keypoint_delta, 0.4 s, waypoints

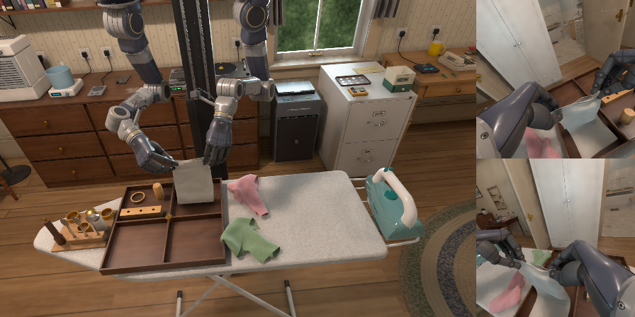R -235 579 686, 77 64 -1, 11 -14 -98, 0, tips 14 41 125, 23 51 126, 3 51 126, -13 47 122, -28 49 109. L -126 577 694, -34 93 -12, -3 12 99, 0, tips 16 -39 124, 21 -53 126, 3 -51 126, -12 -47 122, -27 -49 109. Base. Camera 1649, -3 64 77, 100 5 0

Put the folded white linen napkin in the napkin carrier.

R505575404493504521493509520t503520492i498488495m501495497r500500500l500500500 L503577399499498535499504526t501483493i499512496m501506497r500500500l500499500
